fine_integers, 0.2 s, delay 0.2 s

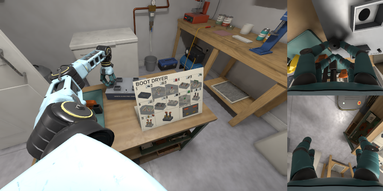R 382 -260 314, 0 0 -100, 0 100 0, 112, tips 19 -66 131, 19 66 131, -19 66 131, -19 -66 131. L 361 617 99, -23 -14 -96, 51 -86 0, 20, tips 19 17 131, 19 -20 131, -19 -5 128, -19 6 128. Base. Head 42 48. Camera 111 53 604, 50 45 -74, 67 -74 0
38150,-26035,31367,-19,-31408,-27,11170,1858,-6584,13116,1857,6569,13121,-1857,6569,13121,-1857,-6569,13122,36050,61747,9874,29349,7967,-3966,2049,1875,1697,13057,1857,-1972,13062,-1857,-457,12808,-1857,562,12787,0,0,0,7343,8388

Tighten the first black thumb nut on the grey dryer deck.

38160,-25988,31369,-19,-31397,-16,11170,1858,-6583,13117,1857,6567,13123,-1857,6566,13123,-1857,-6567,13123,35922,62464,9902,30788,2488,-4127,558,1885,-317,12208,1957,1196,11382,-1857,1706,11393,-1857,-1633,11388,-6,-1,0,7337,8388
